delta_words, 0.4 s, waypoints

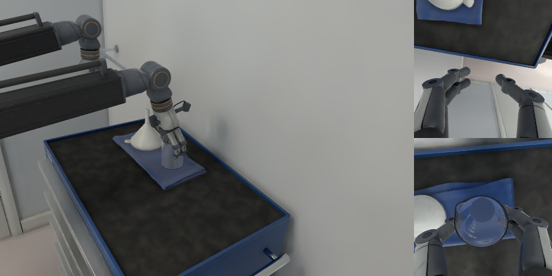R -53 529 847, 22 97 15, 58 -1 -82, 61, tips 0 -42 145, 12 37 147, -12 36 146. L -346 483 1038, -1 100 -1, -72 -1 -69, 45, tips 0 31 146, 12 -30 147, -12 -30 146. Camera 603, 5 50 87, 99 -10 0

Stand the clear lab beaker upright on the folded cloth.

R left 1 up 9 near 2 open 5t500497500i500503500m500503500 L right 0 open 1t500500499i500500500m500499501
